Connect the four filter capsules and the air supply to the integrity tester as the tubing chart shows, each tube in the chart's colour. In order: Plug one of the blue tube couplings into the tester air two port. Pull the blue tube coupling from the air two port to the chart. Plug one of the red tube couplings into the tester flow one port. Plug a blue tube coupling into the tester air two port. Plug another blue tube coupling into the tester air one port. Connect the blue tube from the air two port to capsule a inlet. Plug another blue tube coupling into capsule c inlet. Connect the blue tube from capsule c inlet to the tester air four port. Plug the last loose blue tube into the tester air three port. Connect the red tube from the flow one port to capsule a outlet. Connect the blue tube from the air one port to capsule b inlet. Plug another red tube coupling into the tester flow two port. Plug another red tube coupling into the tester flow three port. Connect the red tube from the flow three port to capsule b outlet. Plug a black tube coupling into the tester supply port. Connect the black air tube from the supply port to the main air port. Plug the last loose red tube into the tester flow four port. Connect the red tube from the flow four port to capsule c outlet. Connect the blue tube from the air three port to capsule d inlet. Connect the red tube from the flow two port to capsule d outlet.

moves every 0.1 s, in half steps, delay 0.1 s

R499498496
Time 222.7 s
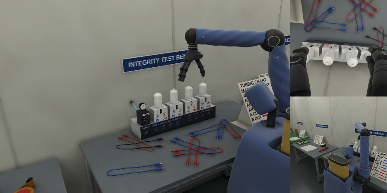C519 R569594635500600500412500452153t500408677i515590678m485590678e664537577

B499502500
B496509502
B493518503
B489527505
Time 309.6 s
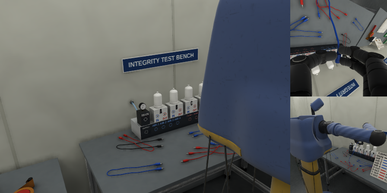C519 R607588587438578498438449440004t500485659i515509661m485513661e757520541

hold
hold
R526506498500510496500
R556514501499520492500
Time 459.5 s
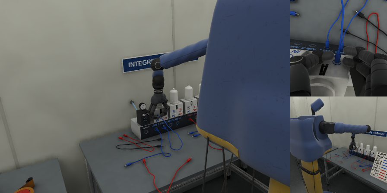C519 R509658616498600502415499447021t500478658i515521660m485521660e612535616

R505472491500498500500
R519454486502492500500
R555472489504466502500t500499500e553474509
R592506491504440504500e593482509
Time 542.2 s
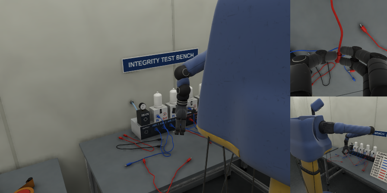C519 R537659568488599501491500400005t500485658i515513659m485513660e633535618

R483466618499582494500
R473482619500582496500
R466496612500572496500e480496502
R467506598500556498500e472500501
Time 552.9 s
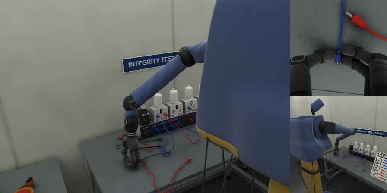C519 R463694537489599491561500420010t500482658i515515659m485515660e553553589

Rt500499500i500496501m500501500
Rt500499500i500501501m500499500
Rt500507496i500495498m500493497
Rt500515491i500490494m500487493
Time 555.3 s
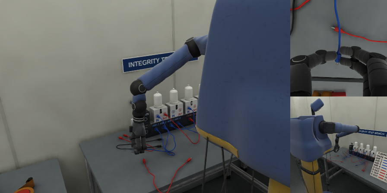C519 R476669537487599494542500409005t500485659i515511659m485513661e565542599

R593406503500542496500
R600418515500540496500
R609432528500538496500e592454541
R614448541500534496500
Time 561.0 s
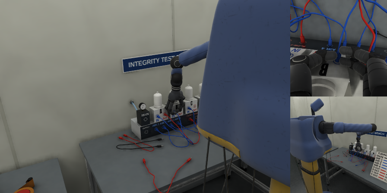C519 R538658632495599509415500448004t500485659i515510659m485513661e639528618

R501494492491500495500
R501494492
hold
hold
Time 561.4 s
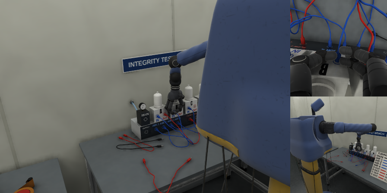C519 R538658632498600504415500448004t500485659i515510660m485512661e637528618

R499496494t500518487i500487492m500484490
Rt500509493i500496496m500493494
Rt500498499i500506500m500504498
Rt500494500i500510500m500508499
Rt500493500i500510501m500508499
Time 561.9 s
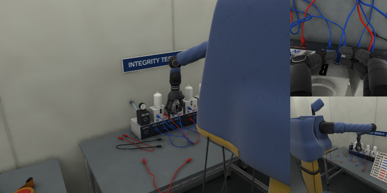C519 R538658632498600504414500448007t500484659i515513659m485514660e637528618

hold
Ri500502500m500502500
Rt500500499
Rt500503500i500497500m500497501
R500498498504500504500t500505499i500498500m500499500
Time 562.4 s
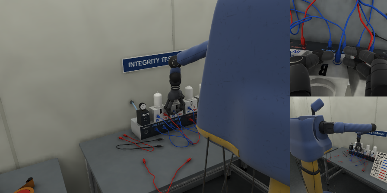C519 R538658631498600504414500448021t500478659i515520660m485521660e637528618

R500500498507498505500t500502500i500498500m500498500
R502500496506498503500t500503499i500497499m500497499
Rt500506497i500494498m500494498
R498496498t500499500i500500501m500499500
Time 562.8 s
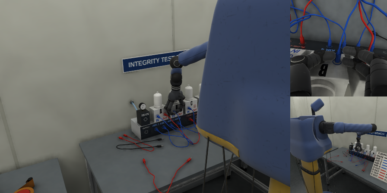C519 R538659631496600507415500447015t500481658i515518660m485518660e639528618

R498496498t500497501i500502501m500501501
Rt500497501i500497501m500497501
Rt500499501
Ri500495500m500495500
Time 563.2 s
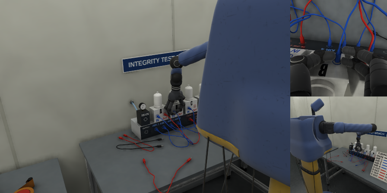C519 R538658632496600507415500447013t500481658i515517660m485516660e639528618

Ri500495500m500495500
Ri500495500m500495500
Ri500495500m500501500
Rt500506498i500497498m500496498
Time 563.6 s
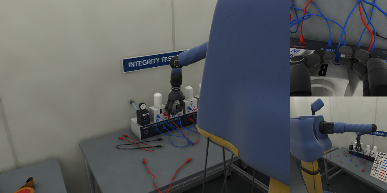C519 R538658631495600507415500447008t500481659i515510660m485512661e639528618

Rt500513493i500493494m500491494
Rt500514493i500491494m500489494
hold
Rm500488494
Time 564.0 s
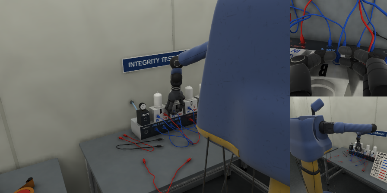C519 R538658632495600507415500448005t500483659i515509660m485512660e639528618

Rt500514492i500490494
Rt500515492m500487493
hold
Rt500516491i500489494m500486493
Rt500516490i500488493m500485492
hold
Rt500517489i500487492m500484491
hold
hold
Rt500518488i500486491m500483490
hold
Rt500519488i500485491m500482490
hold
Rt500520487
Rt500521486i500484490m500481489
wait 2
R498498500
R496498504
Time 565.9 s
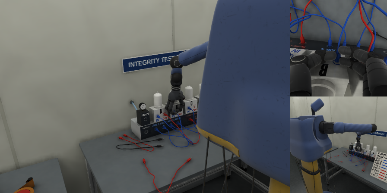C519 R538658632495600508415500448005t500483659i515508661m485512661e639528618

R493498509
R491496511
R491496511
hold
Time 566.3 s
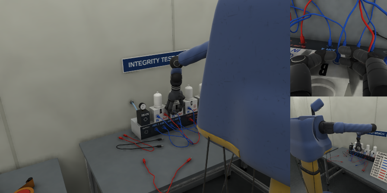C519 R538658632496600507415500447005t500483659i515508661m485512661e639528618

hold
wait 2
R498496500e500496500
R501496492e504496500
R503498490e504500500
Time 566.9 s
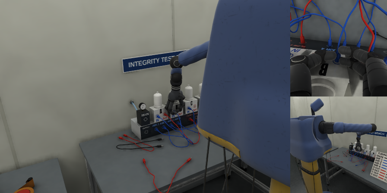C519 R538658632495600508415500448005t500483660i515508661m485512661e639528618

Re502504500
hold
R501496492
Rt500521486
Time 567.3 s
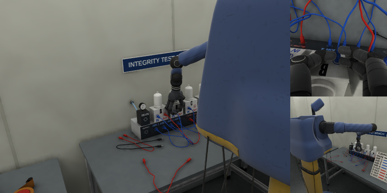C519 R538658632495600508415500448004t500483660i515508661m485512661e639527618

Rt500516490i500491493m500487492
R501496494t500504496i500503497m500499496
Rt500496500i500511499m500507499
Rt500495500i500512500m500509499
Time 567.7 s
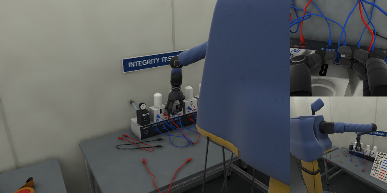C519 R538658632496600507415500448006t500483659i515510659m485513660e639527618

R500496496t500494500i500511501m500509500
Rt500497500i500504501m500504501
Rm500501500
Rm500499500
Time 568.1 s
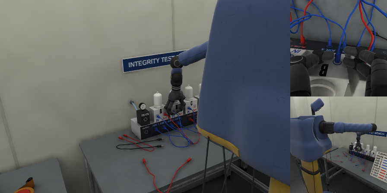C519 R538658631496600507415500447021t500478659i515521660m485521660e639527618

R500494496t500498500i500502500m500502500
R505472489500498500500m500502500
R512450483500490500500
R528452477500464500500
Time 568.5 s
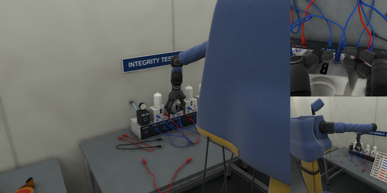C519 R539655630495600507416500446024t500476659i515522660m485522660e640526618

R544474476500438500500e552476495
R554496477500424502500e562480494
R554506481500420502500
R554512479500418500500
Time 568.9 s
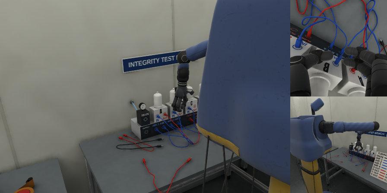C519 R548651626492600505447500415024t500476659i515523660m485523660e651520618

R550506481500418502500
R552512479500418502500e551492489
R554512479500418502500e543492490
R552510481500418502500e539492490
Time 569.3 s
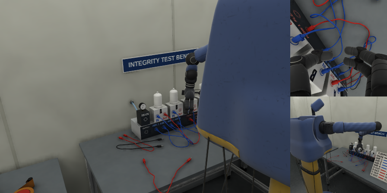C519 R559654622490599500505500400024t500476659i515523660m485523660e662519616

R556512479500418500500e535492491
R562514476500418500500e535494491
R566514476500418502500e537492490
R578520473498418502500e545498488
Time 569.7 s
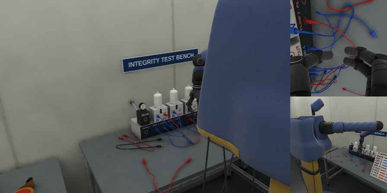C519 R571657618491599494560500420024t500476659i515523660m485523660e670516614

R586520470498418500500
R599528464498418500500e564528476
R603528464500418500500e572528471
R611532461500418500500e573534467
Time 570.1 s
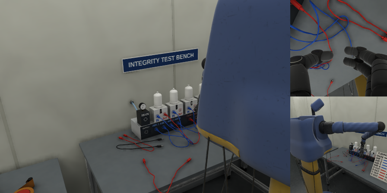C519 R591663612496599488595500468024t500476659i515523660m485523660e681517610

R611532459498418500500e567524468
R615532459498418498500
R611532459500418498500
R603530462500424500500e561522462
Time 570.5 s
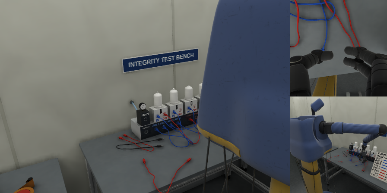C519 R614670604503599487596500527024t500476659i515523660m485523660e697522603

R593526465498434498500e561522462
R572518473500450498500e544510472
R548512481500464500500
R523504490500482500500
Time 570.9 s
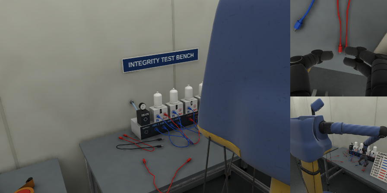C519 R632675598509599490576500565024t500476659i515523660m485523660e708524596

R507500493500494498500
hold
hold
R499520494500506500500
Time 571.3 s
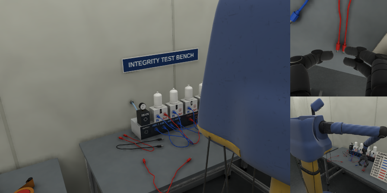C519 R634676598510599490572500569024t500476659i515523660m485523660e710524595

R499544490500512500500
R499558488500512500500
R495554490500510500500
R493544491
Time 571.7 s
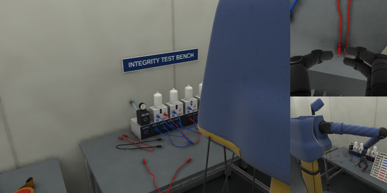C519 R634686596509599489577500564024t500476659i515523660m485523660e707528596

R489530489502502502500e496530498
R487516485e502526496
R486506481
R482504480
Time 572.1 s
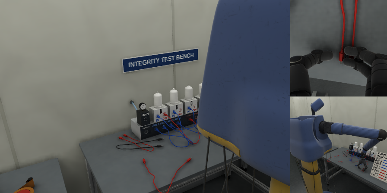C519 R632692594509599489578500563024t500476659i515522660m485522660e704533597

R480504482
R483506488
R489510491
R493510493m500500501
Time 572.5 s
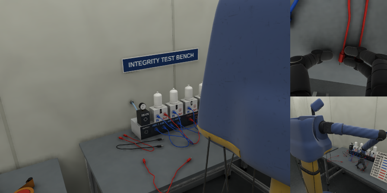C519 R628693591509599490578499563024t500476659i515523660m485523660e701535599

hold
hold
R502506498
Ri500499501
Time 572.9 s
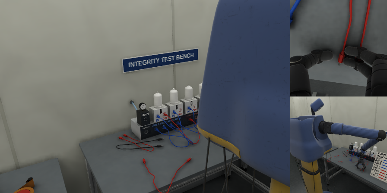C519 R628693591510599491578498563025t500476659i515523660m485523660e700536600

R498498500
R496492500m500500502
R496496500
R498500498
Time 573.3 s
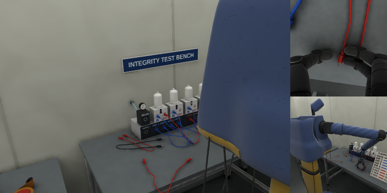C519 R627692592509599490578499563024t500476659i515522661m485523661e700536599

R500502496i500500499m500500499
hold
hold
hold
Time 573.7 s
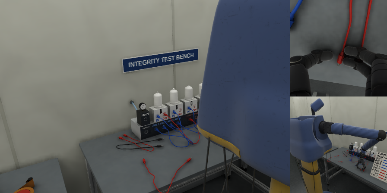C519 R627693591509599489578500563024t500476659i515522660m485522660e700536599

hold
Rt500505500i500495500m500496500
hold
Rt500505500m500496501
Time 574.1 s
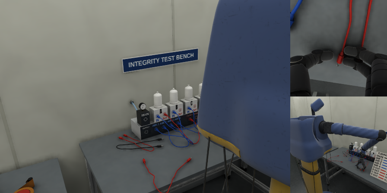C519 R627693592509599489578500563020t500478659i515520660m485520660e700536599

Rt500504500i500495501m500496501
Rt500503500i500496501m500495501
Rt500503500i500495501m500495500
Rt500504499i500495500m500494499
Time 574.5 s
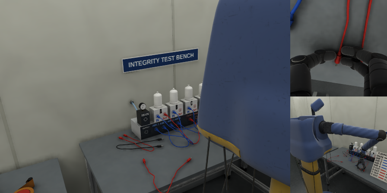C519 R627693592509599489578500563010t500483659i515515660m485515661e701536599

Rt500499499i500495500m500499499
Ri500495500
Rt500499500i500495500
Ri500495500
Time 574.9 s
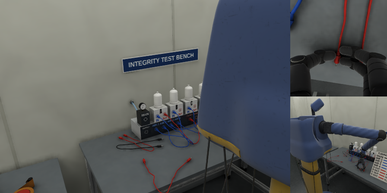C519 R627693592508599489578500563008t500482658i515510660m485513660e701536599

R500498498t500503499i500498499m500498499
Rt500511494i500493495m500492496
Rt500518490i500488492m500486493
Rt500518489i500486491m500486492
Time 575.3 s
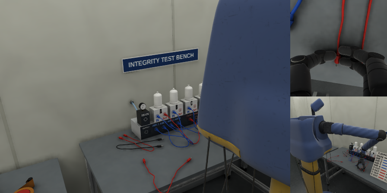C519 R627693592508599489578500563005t500483658i515508660m485513660e701536599

Rm500485492
Rt500516490i500488493m500486493
Rt500514492i500490494m500487494
hold
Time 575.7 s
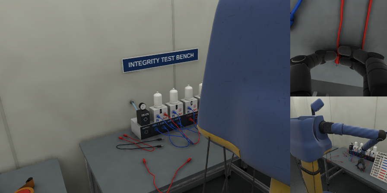C519 R627693592508599489578500563004t500484659i515508659m485513660e701536599

Rt500515491i500489494
Rt500517490i500487493m500485492
Rt500519488i500486492m500483491
Rt500520487i500485491m500483490
Rm500482490
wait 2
R498472498500504500500
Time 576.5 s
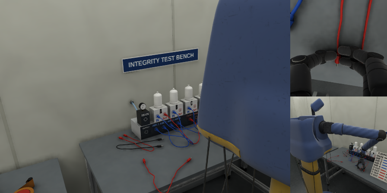C519 R627693592509599489578500563004t500484659i515507660m485513661e701536599

R496446502500512500500
R487436515500538498500
R482446524498562498500e512478495
R477454530496576498500
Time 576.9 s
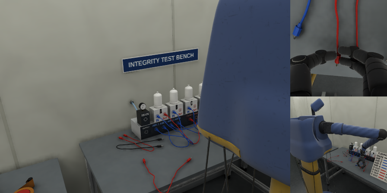C519 R626683594507599488588500547003t500484659i515507660m485513661e704532597

R475464533496580498500
R475468534496582498500
R477466532496580500500
R477466530496582502500
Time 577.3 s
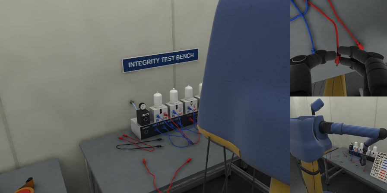C519 R621676601499599483600500491003t500484659i515507660m485513661e707530596

R477468530498582502500e523488486
R477470532498582500500
R473472535498580502500
R471482535498580502500
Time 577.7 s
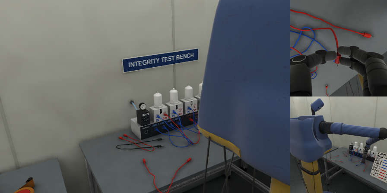C519 R616670608488598485577500437003t500484659i515507660m485513661e712527593

R471488535498582504500
R469494537498582504500
R468500539500582504500
R464508540500580504500e489510507
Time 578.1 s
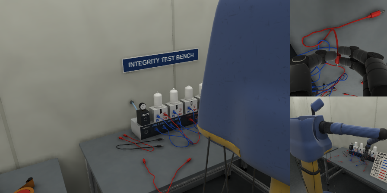C519 R609669617480598494529500404003t500484659i515507660m485513661e714529591

R464512540500582504500e481510512
R462512542500582502500
R462512540502582502500
R460512540504580504500
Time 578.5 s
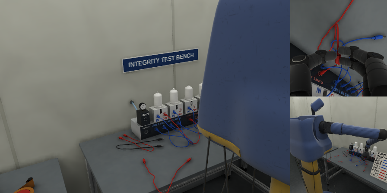C519 R601671626478597506470499405003t500484659i515507660m485513661e710531594

R462514540504580504500
R462514542502576502500e447524529
R462516542502568502500e441520532
R462518546504550500500e444524527
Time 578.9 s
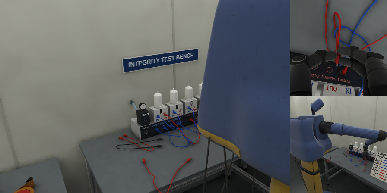C519 R593675636483597519424499435003t500484659i515507660m485513661e701536599

R468522545502530500500e446524523
R474522543502514500500e454520518
R479516534e465514513
R490508517t500519488i500486492m500483491e482512506
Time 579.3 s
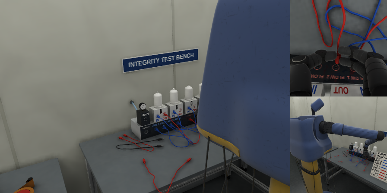C519 R587680646487597523412500452003t500484659i515507660m485513661e690540604

Rt500517490i500487493m500485492
R502496498t500515491i500489494m500486493
R500496498i500488493
hold
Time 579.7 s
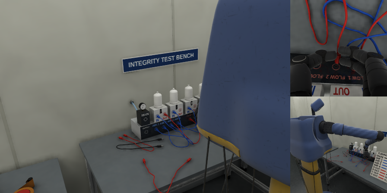C519 R586681647487596523413500451003t500484660i515507660m485513661e688541604

hold
hold
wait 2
R498496502491500495500
R497496508485500491500
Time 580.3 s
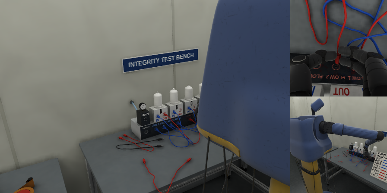C519 R586681648487596523413500451003t500484660i515507660m485513661e688541604

R491494513481500490500t500516490m500485492
R493494513481500490500
R495496511487500491500t500517489i500487492m500484491
R497500506
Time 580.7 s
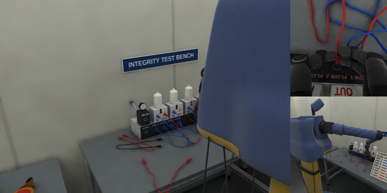C519 R586681650493599511413499451003t500484660i515507660m485513662e680541608

R496500504t500516490i500488493m500486492
R496500502
R496502502
R496502502
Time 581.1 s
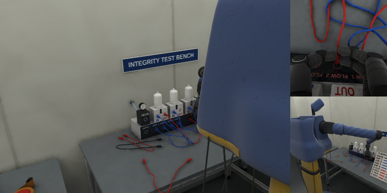C519 R585682652495599509413500451003t500484660i515507660m485513662e676542609

R496498502
R496498504t500517489i500486492m500484491
R496496504t500519487i500485490m500482490
R496496504t500521486i500483489m500481489
